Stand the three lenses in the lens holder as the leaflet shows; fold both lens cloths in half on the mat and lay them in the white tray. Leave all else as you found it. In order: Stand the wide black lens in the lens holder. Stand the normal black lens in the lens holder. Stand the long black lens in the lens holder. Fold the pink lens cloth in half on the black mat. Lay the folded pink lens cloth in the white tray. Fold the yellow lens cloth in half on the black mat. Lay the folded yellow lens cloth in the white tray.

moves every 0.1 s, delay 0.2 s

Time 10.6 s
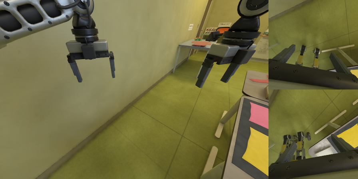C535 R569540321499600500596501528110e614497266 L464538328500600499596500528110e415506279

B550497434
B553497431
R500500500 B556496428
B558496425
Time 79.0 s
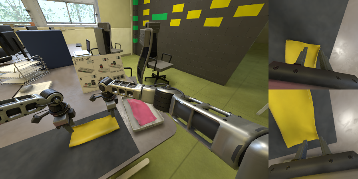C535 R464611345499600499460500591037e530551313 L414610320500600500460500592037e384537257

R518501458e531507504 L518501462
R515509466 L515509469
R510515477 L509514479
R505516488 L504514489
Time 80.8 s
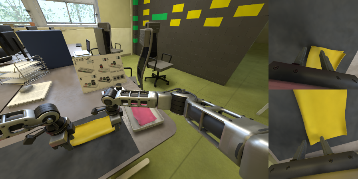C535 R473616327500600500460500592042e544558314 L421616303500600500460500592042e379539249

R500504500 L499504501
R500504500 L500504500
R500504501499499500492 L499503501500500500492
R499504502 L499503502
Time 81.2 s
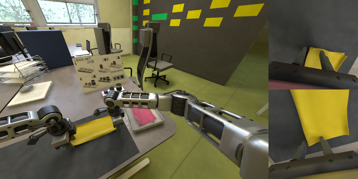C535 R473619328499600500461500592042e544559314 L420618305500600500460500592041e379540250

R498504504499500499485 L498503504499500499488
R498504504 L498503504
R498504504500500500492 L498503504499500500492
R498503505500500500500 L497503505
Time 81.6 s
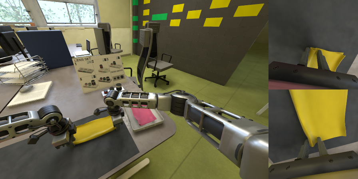C535 R473619329500600500460500592025e543558314 L420618306501600500460500592024e380540251

R498503505500500500493 L497504506500500500491
R498503506 L497503506
R498504505500500499495 L497503504
R498503506 L497503505500500500495
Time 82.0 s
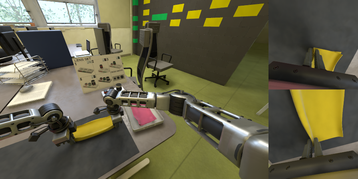C535 R472619331499600500460500592008e542558314 L419618308501600500460501592008e380540252

R498503505 L497503504
hold
L498503502
hold
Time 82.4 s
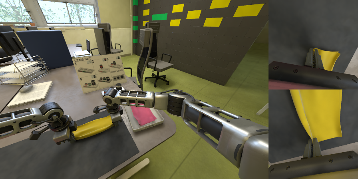C535 R471619332500600500459501591004e541558314 L419618309501600499460501592003e381540252

hold
R499499504 L498498503
R498493505 L497493505
R497482507 L497483508
R496472508 L496473510
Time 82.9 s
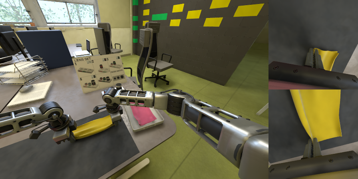C536 R471618333500600500460500592004e541557314 L418617310501600500460501592003e381540252

R495467509499502500500 L493467514500502500500
R493465510500504500500 L491465518500504500500
R492463510500506500500 L489463522500506500500
R492462509500508500500 L486462525500508500500
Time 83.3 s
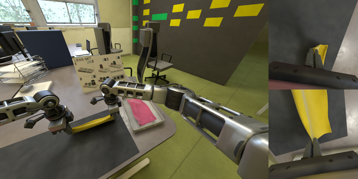C535 R469604337500600500463500593004e538550316 L415603316501600500463500593003e381535254

R491466506500510500500 L485465526500510500500
R490472503500512500500 L486470527500512500500
R489479499500515500500 L486478528500515501500
R488484496500517500500 L486484528500517501500
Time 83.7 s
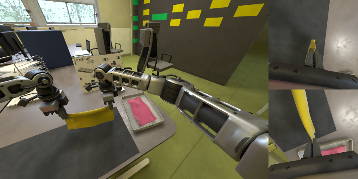C535 R465589340500600499477501597004e533543316 L409588327501600500477501597003e385529259

R487486494500517500500 L486486528500517500500
R488487494500517500500e488490498 L486488528501517500500
R488489494500517500500 L487490528502517502500
R487492494500517500500 L488492526503517503500
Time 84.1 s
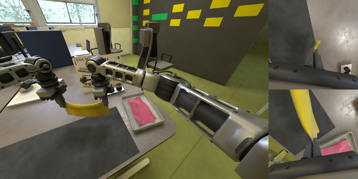C535 R460583338500600499502501600004e527539315 L403582340501600499502501600003e393527268

R486495494500516500500 L490495524506516504500
R486498495500515500500 L492498523508515505500
R485500495500514500500 L494500523509515505500
R485500496501514501500 L494500522510514505500
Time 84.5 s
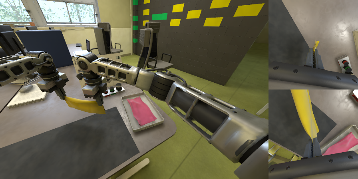C535 R454580335500600499526501596003e521538313 L399579351496600507526494596003e399526274

R486500495501513501500 L494500521510513505500
R487500496500512500500 L495500519508512505500
R490500497500509500500 L497500514506509503500
R494500498500506500500 L498500509504506502500
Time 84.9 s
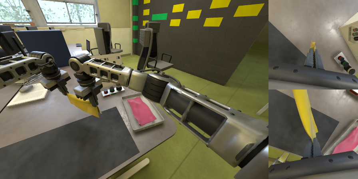C535 R448580333499600500545500589003e515537310 L397579360492597521545485588003e401527275

L499500504502503501500
hold
hold
hold
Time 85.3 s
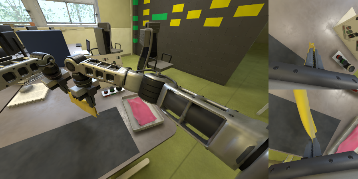C535 R446580333499600500550500587003e513537309 L397579362492596525551482584003e401527275

hold
hold
L499500499
hold
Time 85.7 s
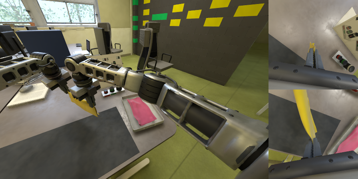C535 R446580333499600500549500587003e513537309 L397579362492596525550482585003e401527275

hold
hold
hold
hold
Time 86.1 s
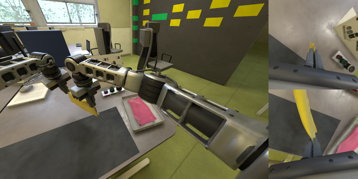C535 R446580333499600500549500587003e513537309 L397579362492596525550482585003e401527275

hold
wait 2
B500500499
B500500492
B500500481
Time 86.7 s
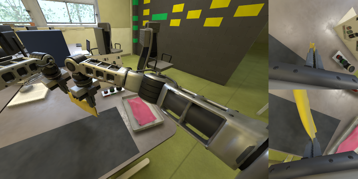C535 R446580333499600500549500587003e514537309 L397579362492596525550482585003e401527275

B500500468
R501500501500501500500 L501500501 B500500457
B500500447
R501500500 L501500501 B500500439
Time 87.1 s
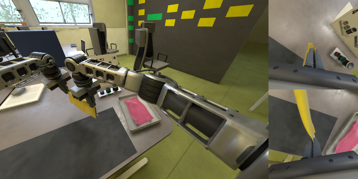C535 R446580333499600500550500587003e515537309 L397579362492596525550482585003e402527277

R501500500 B500500432
B500500427
L501500500 B500500425
L501500500501501500500 B500500424
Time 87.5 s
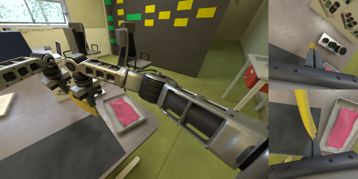C535 R446580333499600500550500587003e517537309 L397579362492596525550482585003e403527278

L500500500 B500500425
B500500428
B500500434
B500500441
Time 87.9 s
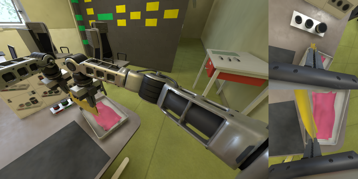C535 R446580333499600500550500587003e516537309 L397579362492596526551482584003e402527277

L499500500 B500500449
L499500500500500500500 B500500459
B500500471
R499500499 L499500499 B500500483
